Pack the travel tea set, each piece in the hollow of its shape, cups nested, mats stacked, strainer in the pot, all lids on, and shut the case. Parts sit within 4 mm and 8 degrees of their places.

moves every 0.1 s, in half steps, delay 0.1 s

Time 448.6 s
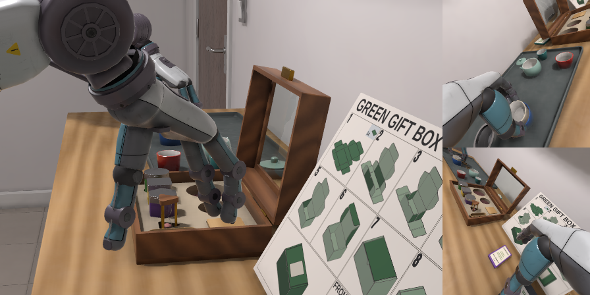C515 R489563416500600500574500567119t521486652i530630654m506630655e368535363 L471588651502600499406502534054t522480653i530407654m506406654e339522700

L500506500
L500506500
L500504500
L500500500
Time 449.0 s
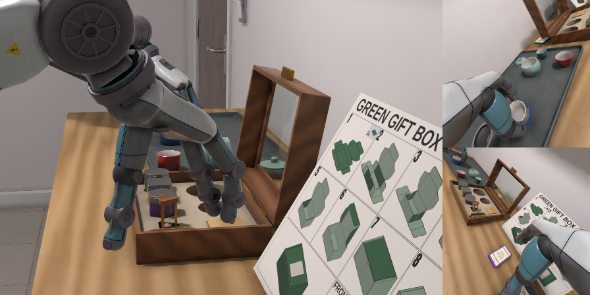C515 R489563416500600500574500567119t521486652i530630654m506630655e368535363 L471589651502600499406502534054t522480653i530407654m506406654e339522700

hold
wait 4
Lt501493500i499504500
Lt500498500i500502500m500501500
Lt500501500i500499500m500499500
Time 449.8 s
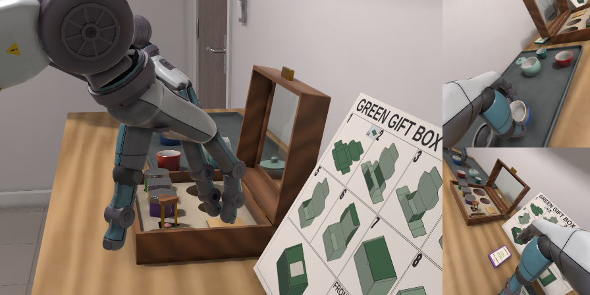C515 R489563416500600500574500567119t521486652i530630654m506630655e368535363 L471589651501600499406502534054t522480653i530406655m506406654e339522700

hold
Li500499500m500499500
Lt500501500i500499500m500499500
Lt500503500i500497500m500497500
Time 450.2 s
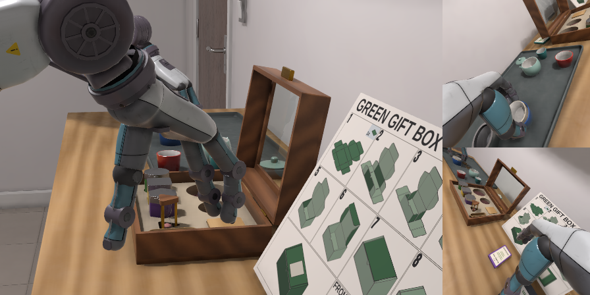C515 R489563416500600500574500567119t521486652i530630654m506630655e368535363 L471589651502600499406502534057t521482653i530405655m506404654e339522700

Lt500507500i500492500m500493500
Lt500506500i500493500
Lt500502500i500496500
hold
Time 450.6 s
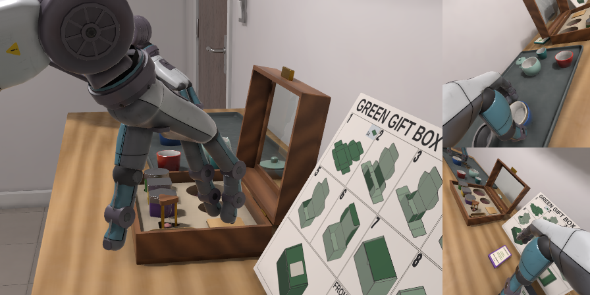C515 R489563416500600500574500567119t521486652i530630654m506630655e368535363 L471589651502600499406502534070t521488653i530398655m506398654e339522700

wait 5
L500484500
L500468497
L500460484
L501462469
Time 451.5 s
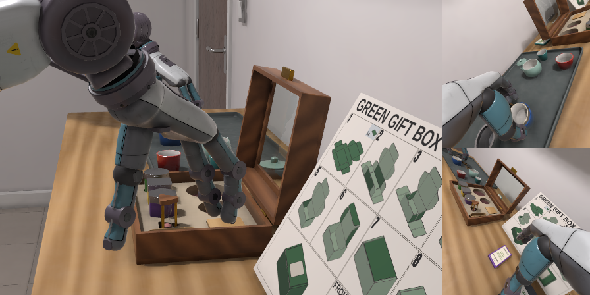C515 R489563416500600500574500567119t521486652i530630654m506630655e368535363 L471586651502600499406502534069t521487653i530398655m506398654e339522700

L504478447
L505494430e529480491
L506500423
L506498423t500499500m500501500
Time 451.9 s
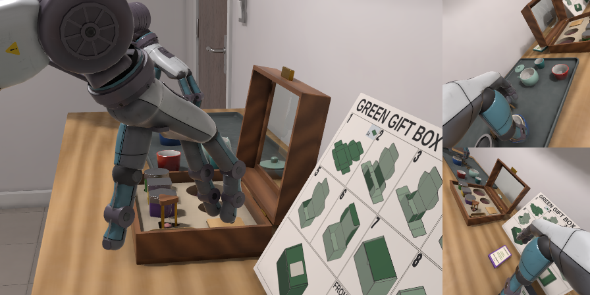C515 R489563416500600500574500567119t521486652i530630654m506630655e368535363 L471581641502600499406502534069t521487653i530398655m506398654e343518698

L505500425
L505500425e540480485
L504500423
L504500423t500499500i500501500
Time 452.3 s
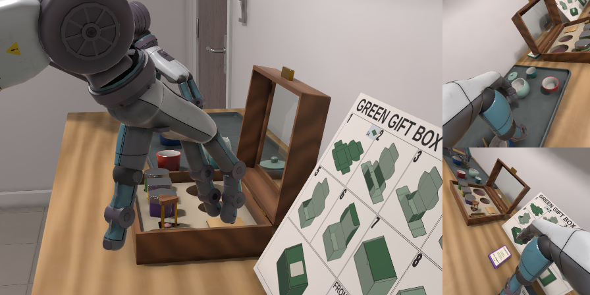C515 R489563416500600500574501567119t521486652i530630654m506630655e368535363 L472580624501600499406502534068t521486653i530398655m506398654e351515695

L504500423e544480480
L504502426
L505500425
L504502426
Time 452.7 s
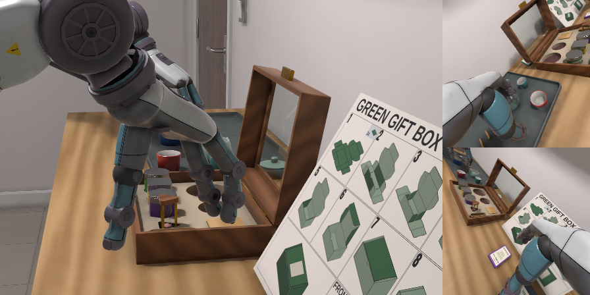C515 R489563416500600500574500567119t521486652i530630654m506630655e368536363 L473580607502600499406502534067t521486653i530398655m506398654e361511691

L504510435i500501500m500501500e545484476
L504518445
L502532464
L501548487
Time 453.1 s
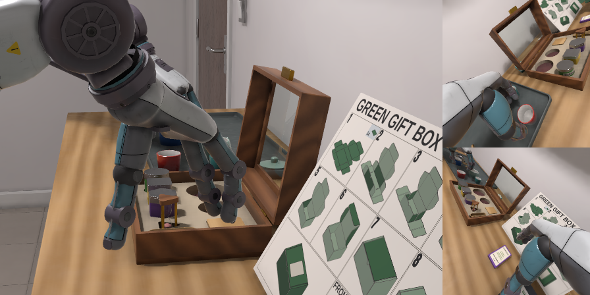C515 R489563416500600500574500567119t521486652i530630654m506630655e368535363 L474582593502600499406502534066t522485653i530399655m506399654e371508686

L500542500
L499530502
L499516502
hold
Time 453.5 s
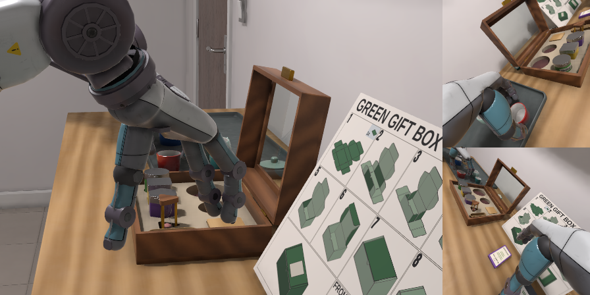C515 R489563417500600500574500567119t521486652i530630654m506630655e368535363 L474591591501600499406502534066t522485653i530399655m506399654e374512685

L500500500
hold
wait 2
L501500498t500498500i500502500m500502500
Lt500495500i500505500m500505500
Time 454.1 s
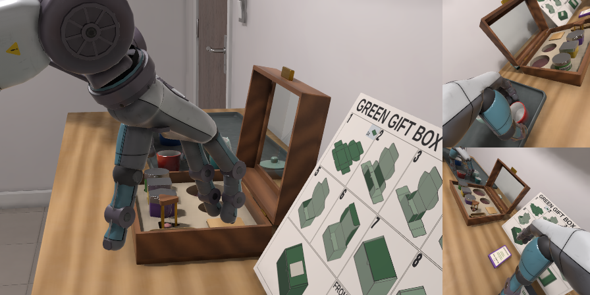C515 R489563416500600500574500567119t521486652i530630654m506630655e368535363 L474592591502600499406502534066t522485653i530399655m506399654e374512686

Li500505500m500505500
Lt500495500i500505500m500505500
Lt500496500i500505500m500505500
Lt500496500i500505500m500505500
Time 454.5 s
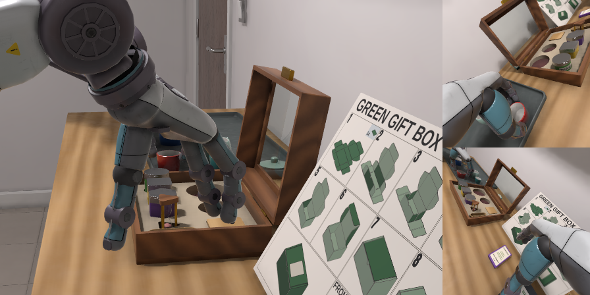C515 R489563416500600500574500567119t521486652i530630654m506630655e368535363 L474592591502600499406502534056t522481653i530405655m506405654e374512685

Lt500496500i500505500m500505500
Lt500496500i500505500m500505500
Lt500499500i500501500m500501500
Lt500495499i500502499
Lt500491499i500504499m500501499
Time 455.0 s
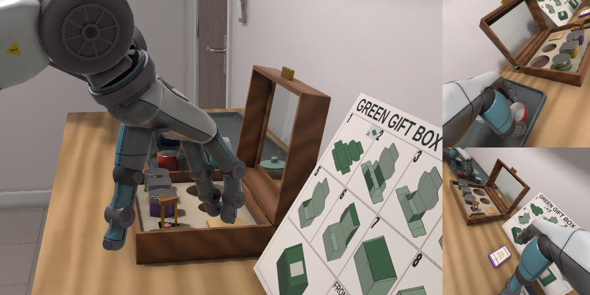C515 R489563416500600500574500567119t521486652i530630654m506630655e368535363 L474592591502600499406502534048t522478654i530410655m506410655e374512685

Lt500490498i500505499m500502499
Lm500503499
Lt501491499i499507499m500504499
hold
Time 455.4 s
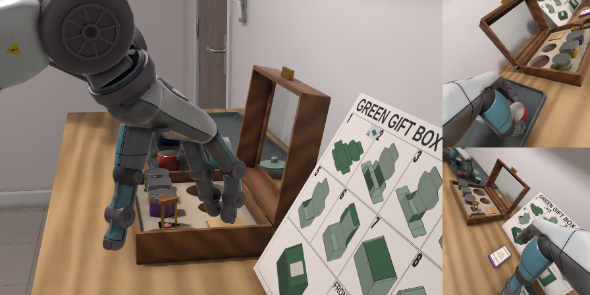C515 R489563416500600500574500567119t521486652i530630654m506630655e368535363 L474592591502600499406502534047t521476653i530410654m506409654e374512685

L500498500
L500484500e497484497
L500468500
L500446500
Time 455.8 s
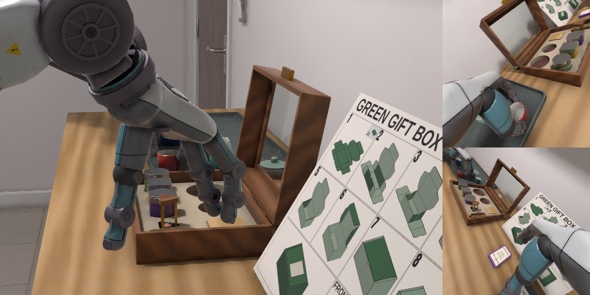C515 R489563416500600500574500567119t521486652i530630654m506630655e368535363 L474591591502600499406502534046t521477653i530410654m505410654e374511685

L500432503
L499438513
L499454528e475482507
L497476548
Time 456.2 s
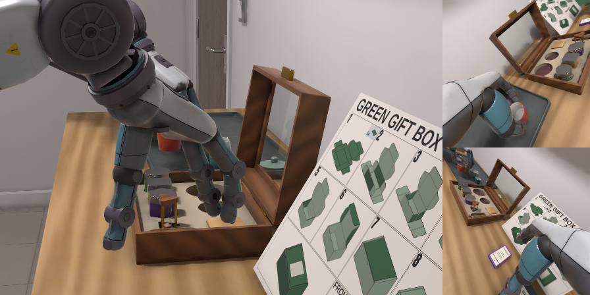C515 R489563416500600500574500567119t521486652i530630654m506630655e368535363 L474578592502600499406502534046t521477653i530410654m505410654e371507686

L496492565
L495500575
L496500577e453514523
L496500574
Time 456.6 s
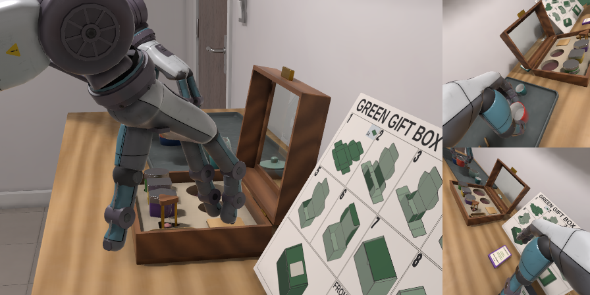C515 R489563416500600500574500567119t521486652i530630654m506630655e368535363 L473575605502600499406502534046t521477653i530410654m505410654e362509690

L496498571
L496500574502498501500
L496498577e460514515
L495500575
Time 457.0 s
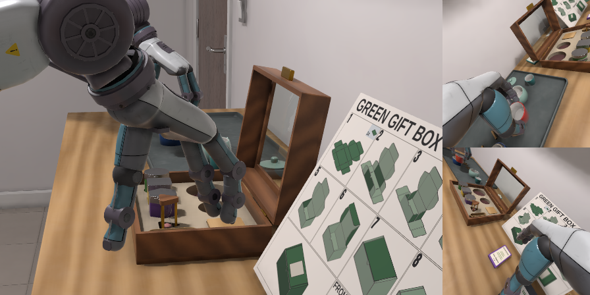C515 R489563416500600500574500567119t521486652i530630654m506630655e368535363 L473575621502600499406502534046t521477653i530410654m505410654e352513695

L495500573
L495502573e467514511
L496502571
L497504570
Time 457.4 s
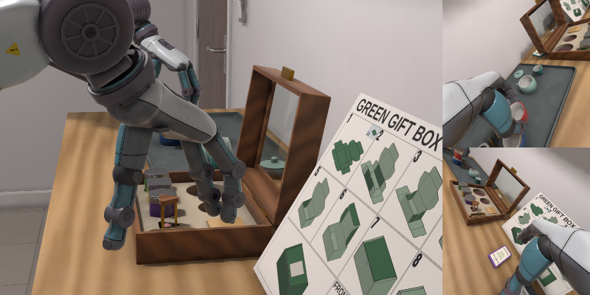C515 R489563416500600500574500567119t521486652i530630654m506630655e368535363 L472575638502600499406502534046t521477653i530410654m505410654e344516698

L496508565
L496522544
L496538520e493508502
L500538506
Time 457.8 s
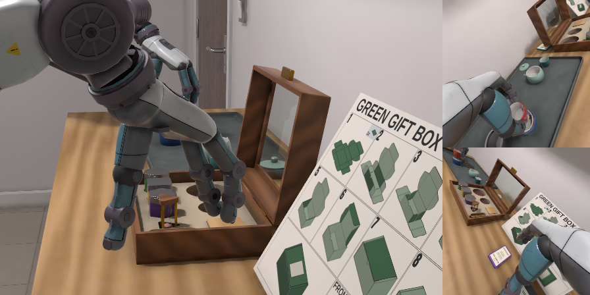C515 R489563417500600500574500567119t521486652i530630654m506630655e368535363 L471577651501600499406502534046t521477653i529410654m505410654e339520699

L501526498
L500514497
hold
L499500502
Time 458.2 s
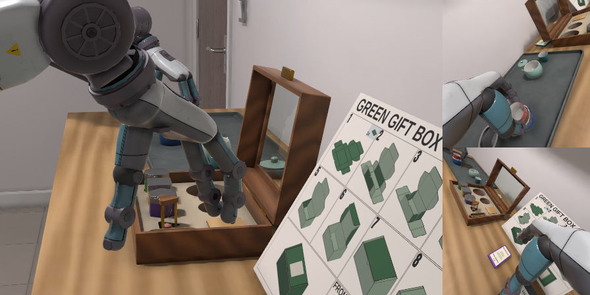C515 R489563416500600500574500567119t521486652i530630654m506630655e368536363 L471584651501600499406501534046t521477653i530410654m505410654e339521699

hold
hold
L501504498
L501508498
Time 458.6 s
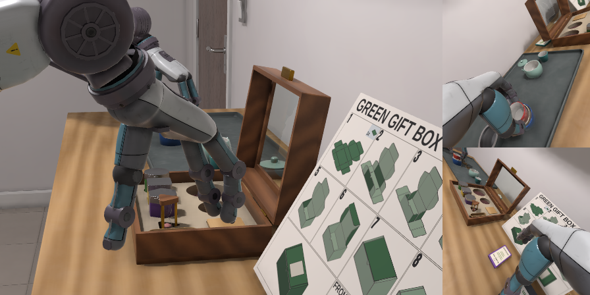C515 R489563416500600500574500567119t521486652i530630654m506630655e368536363 L471584652501600499406502534046t521477653i530410654m505410654e339521699

L500510500
L500508500
L500508500
L500508500
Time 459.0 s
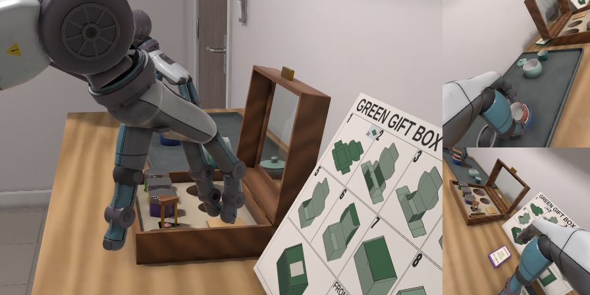C515 R489563416500600500574500567119t521486652i530630654m506630655e368536363 L471586651501600499406502534046t521477653i530410654m505410654e339522700

L500506500
L500506500
hold
L500504500
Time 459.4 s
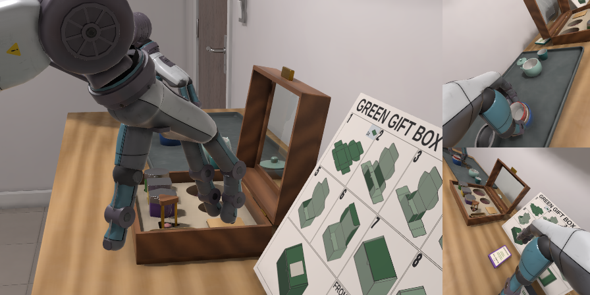C515 R489563416500600500574500567119t521486652i530630654m506630655e368536363 L471587651501600499406502534046t521477653i530410654m505410654e339522700

hold
L500500500
hold
hold
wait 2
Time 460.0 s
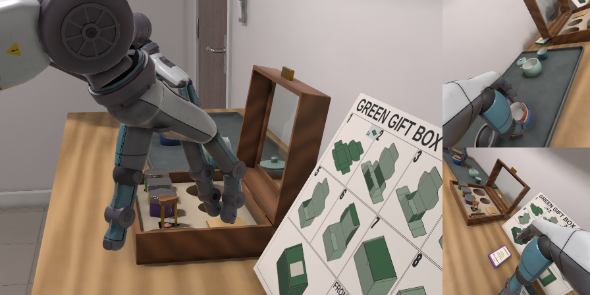C515 R489563416500600500574500567119t521486652i530630654m506630655e368536363 L471587651501600499406502534046t521477653i529410654m505410654e339522700

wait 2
Lt500495500i500503500m500501500
Lt500501500i500499500m500499500
hold
Li500499500m500499500
Lt500501500i500499500m500499500
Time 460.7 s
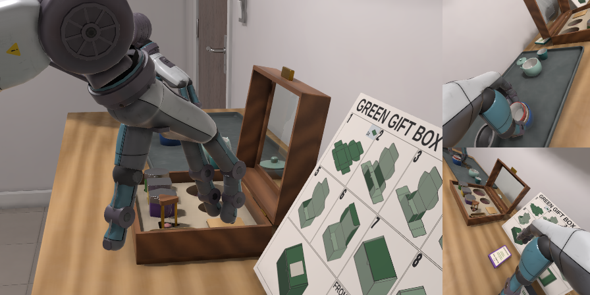C515 R489563416500600500574500567119t521486652i530630654m506630655e368536363 L471587651501600499406502534049t521479653i530409655m505409654e339522700

Lt500501500i500498500m500498500
Lt500505500i500494500m500494500
Lt500505500i500494500m500493500
Lt500503500i500495500
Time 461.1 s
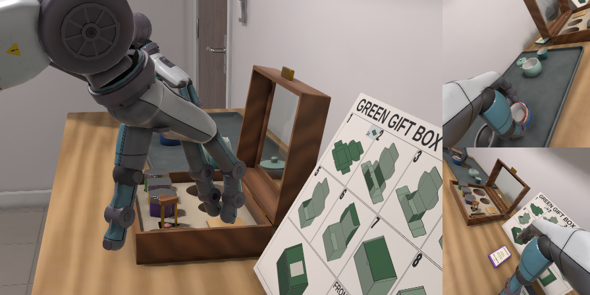C515 R489563416500600500574500567119t521486652i530630654m506630655e368536363 L471587651501600499406502534056t521481653i530405655m505405654e339522700

hold
hold
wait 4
L500484500
L501466498
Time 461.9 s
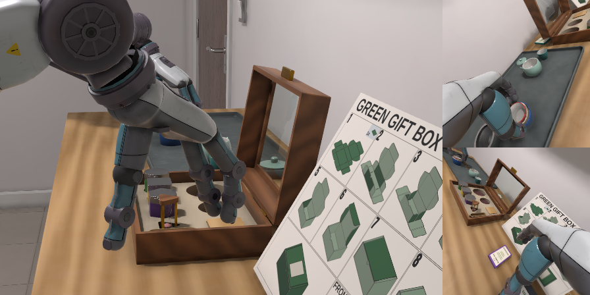C515 R489563416500600500574500567119t521486652i530630654m506630655e368536363 L471587651501600499406502534062t521483653i530402655m505401654e339522700

L508458485
L515464468
L526478446
L535492433e551474484
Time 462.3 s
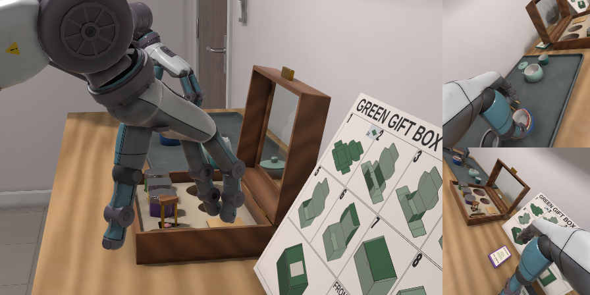C515 R489563416500600500574500567119t521486652i530630654m506630655e368536363 L472580648501600499406502534062t521483653i530402655m505401654e342520699

L538500427
L538498427
L534500428e557480478
L534500428
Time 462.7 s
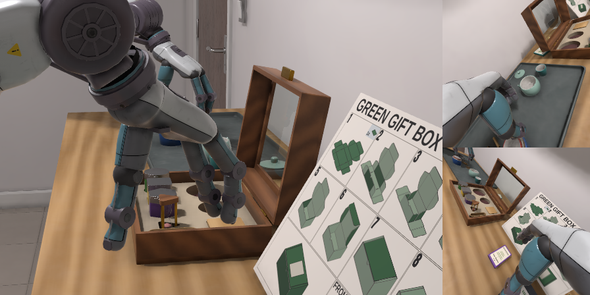C515 R489563416500600500574501567119t521486652i530630654m506630655e369536363 L480579633501600499406501534062t521483653i530402655m505401654e354515695

L537500428e558480474
L537502428
L535502430e557482468
L534502428
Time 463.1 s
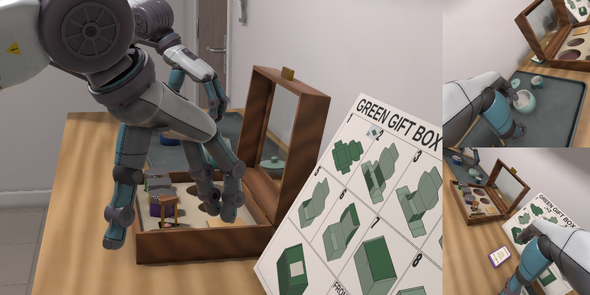C515 R489563416500600500574500567119t521486652i530630654m506630655e368536363 L488579617501600499406501534062t521483653i530402655m505401654e367511688

L534498428
L537496428e557482462
L537498428
L535500430e555486458
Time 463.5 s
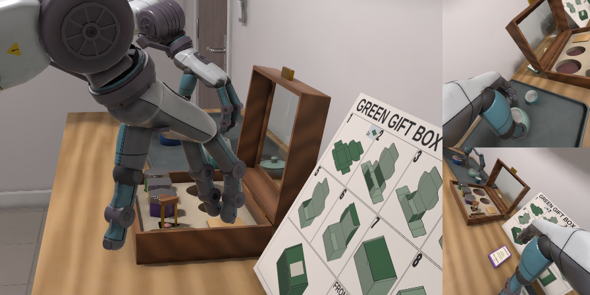C515 R489563416500600500574501567119t521486652i530630654m506630655e369536363 L495579601501600499406501534062t521483653i530402655m505401654e380508680

L529518440
L521528455
L511546475e523514486
L504552493
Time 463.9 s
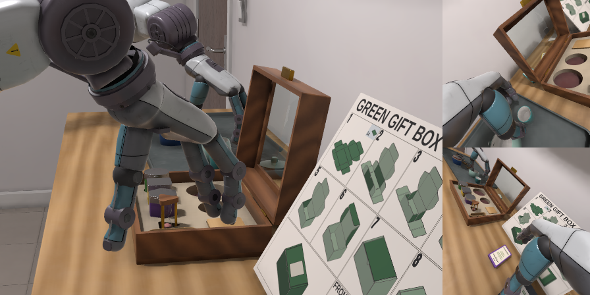C515 R489564416500600500574501567119t521486652i530630654m506630655e368535363 L502582588501600500406501534062t521483653i530401655m505401654e391507672

L499548502
L499532502
L500516500
hold
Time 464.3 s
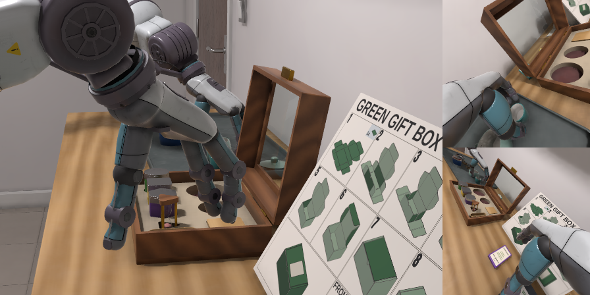C515 R489563417500600500574500567119t521486652i530630654m506630655e368535363 L502591587501600499406501534062t521483653i530401655m505401654e393511671

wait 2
L500498500
Lt500496500i500502500m501502500
Lt500493500i500505500m501505500
hold
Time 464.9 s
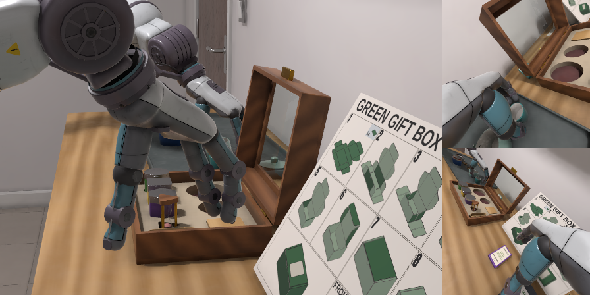C515 R489563416500600500574500567119t521486652i530630654m506630655e368535363 L502592587501600499406502534061t521482653i530402655m505401654e393511672

Lt500495500i500505500m500505500
Lt500496500i500505500m500505500
Lt500496500i500505500m500505500
Lt500496500i500505500m500505500
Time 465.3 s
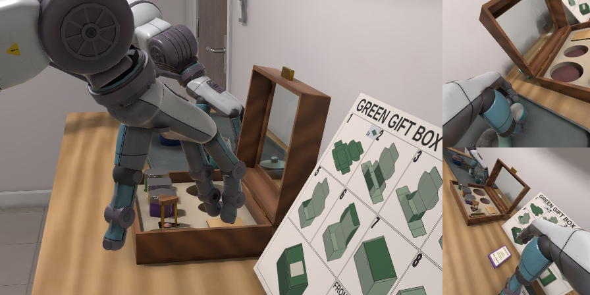C515 R489563416500600500574500567119t521486652i530630654m506630655e368535363 L502592587501600499406502534047t521475653i530408655m506408654e393511672

Lt500496500i500505500m500505500
Lt500501500i501500500m500505500
Lt500498500i500501500m499500500
Lt500494499i500503500
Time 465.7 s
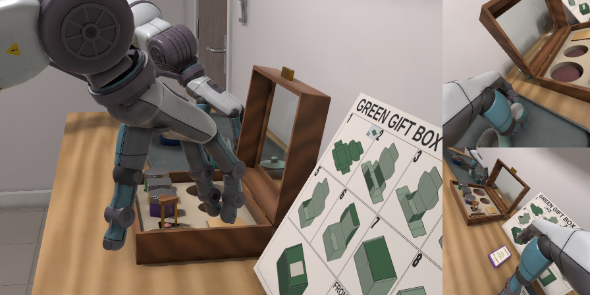C515 R489563416500600500574500567119t521486652i530630654m506630655e368535363 L502592587501600499406502534041t521474654i530412655m506413655e393511672

Lt501489498i500506499m500501499
Lt500492498i500505499
Li500506499m501503500
hold
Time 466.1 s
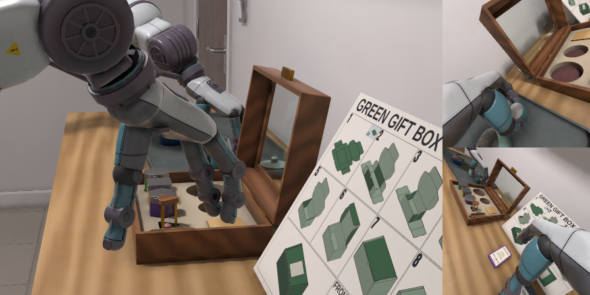C515 R489563416500600500574500567119t521486652i530630654m506630655e368535363 L502592587501600499406502534039t521472653i530412655m506412654e393511672

L500496500m500503499
L500484500e497486497
L501468498
L500448497
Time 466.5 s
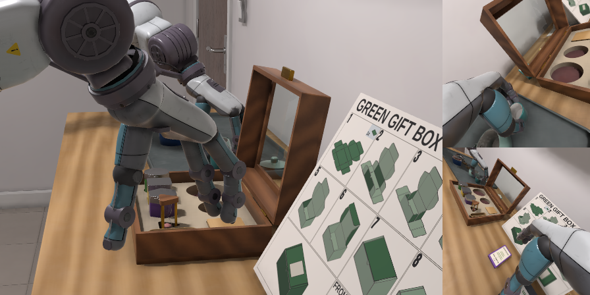C515 R489563416500600500574500567119t521486652i530630654m506630655e368536363 L502591587502600499406502534039t521473653i530413655m506413654e393510671

L500434500t501492499e489472501
L496436507
L491446516t501491499
L482470535e467490522
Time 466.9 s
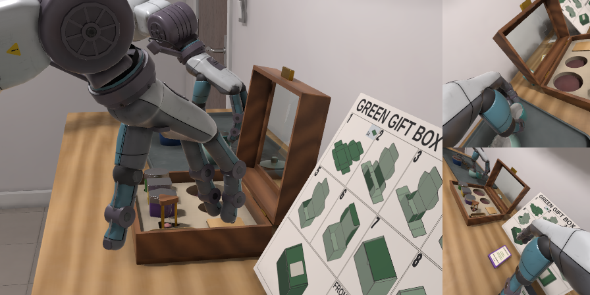C515 R489563416500600500574500567119t521486652i530630654m506630655e369536363 L502578588502600499406502534039t521473653i530413655m506413654e391505672

L474488554i499506499
L469498563
L467500567e447512539
L467500564
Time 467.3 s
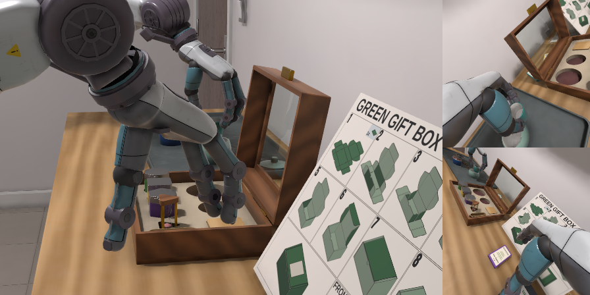C515 R489563416500600500574500567119t521486652i530630654m506630655e368536363 L497574598502600499406502534039t521472653i530413655m506413654e382505678

L469500563
L471500563e448512532
L470500564
L469500563
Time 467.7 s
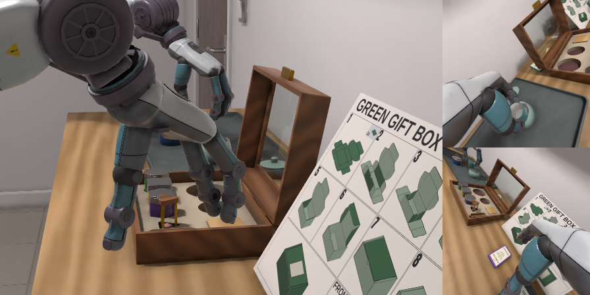C515 R489563416500600500574500567119t521486652i530630654m506630655e368536363 L490574612502600499406502534039t521472653i530413655m506413654e370508686

L469500563e446516528
L469500563
L467498564
L467500564e449516522
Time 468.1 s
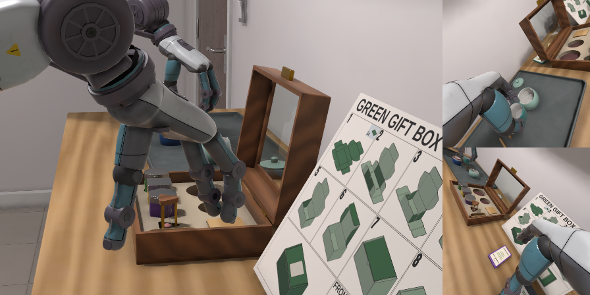C515 R489563416500600500574500567119t521486652i530630654m506630655e368536363 L483574626502600499406502534039t521472653i530413655m506413654e359512692

L469502563
L469502563
L467502564
L470502561e451514513
